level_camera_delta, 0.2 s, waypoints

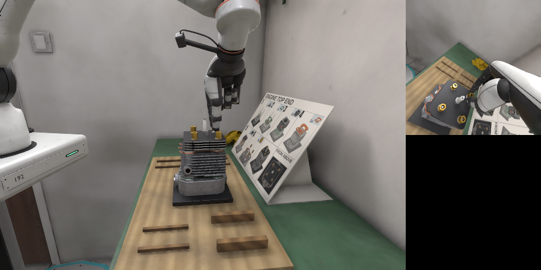R 33 136 602, -1 100 -1, -8 1 100, 1, tips 20 50 177, 23 82 178, 9 62 97, -14 57 86, -29 57 78. Base. Camera 1144, 0 28 96, 100 1 0

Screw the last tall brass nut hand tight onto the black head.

R500499499501533498499t502505499i500497499m500500497r499502497l500501498 B500500500
